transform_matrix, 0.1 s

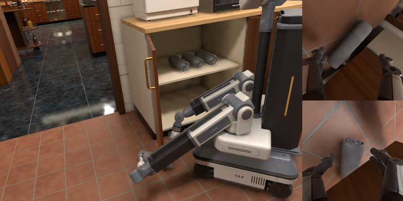R 445 164 111, 12 45 -88, -16 89 43, 86, tips 0 -52 146, 12 51 147, -12 51 147. L 548 317 112, 18 -88 -44, 63 -24 74, 126, tips 0 74 145, 12 -73 147, -12 -73 146. Camera -29 1296 1142, 41 -79 -45, -91 -41 -9
right matrix: -0.980 -0.160 0.123 0.445 -0.087 0.887 0.454 0.164 -0.181 0.434 -0.883 0.111; gripper: 0.086; thumb: 0.000 -0.052 0.146; index: 0.012 0.051 0.147; middle: -0.012 0.051 0.147
left matrix: 0.759 0.625 0.182 0.548 0.412 -0.243 -0.878 0.317 -0.505 0.741 -0.442 0.112; gripper: 0.126; thumb: 0.000 0.074 0.145; index: 0.012 -0.073 0.147; middle: -0.012 -0.073 0.146

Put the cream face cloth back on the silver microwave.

right matrix: -0.974 -0.184 0.131 0.450 -0.087 0.842 0.532 0.163 -0.209 0.507 -0.837 0.101
left thumb: 0.000 0.074 0.146; middle: -0.012 -0.072 0.146
